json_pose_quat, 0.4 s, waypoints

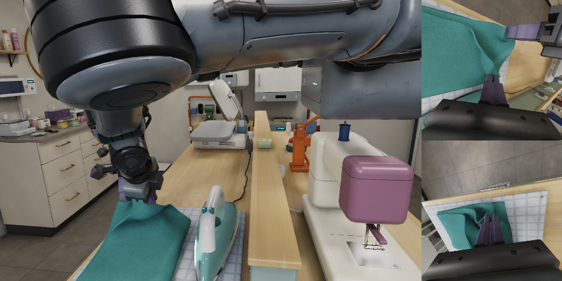R 585 -17 107, 1 24 -97, 0 -97 -24, 3. L 472 62 148, 9 -58 -81, -3 -82 57, 2. Base. Camera 210 637 452, 17 -95 -25, -99 -16 -3
{"right": {"position": [0.585, -0.017, 0.107], "rotation": [0.123, -0.992, 0.001, -0.003], "gripper": 0.003}, "left": {"position": [0.472, 0.062, 0.148], "rotation": [0.302, 0.952, -0.001, 0.050], "gripper": 0.002}, "base": [0.000, 0.000, 0.000]}

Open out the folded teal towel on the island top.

{"right": {"position": [0.577, -0.053, 0.246], "rotation": [0.053, -0.999, 0.003, -0.002], "gripper": 0.000}, "left": {"position": [0.516, 0.103, 0.257], "rotation": [0.208, 0.978, -0.002, 0.021], "gripper": 0.000}}
